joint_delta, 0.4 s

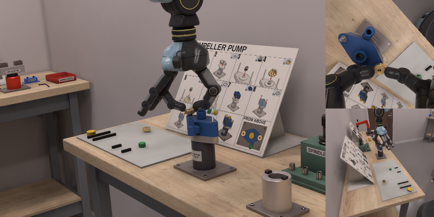R joints 70 69 59 91 114 -61 44, 670 -409 997, 0 0 -100, -81 58 0, 18, tips 0 -22 158, 30 115 165, 0 19 160, -30 113 167. Torso joints 679. Base. Camera 226 -1652 1334, 28 93 -24, 95 -31 -8

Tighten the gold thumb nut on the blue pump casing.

R499499497499501502514498t500500500i500500500m500500500r500502499 B500500500
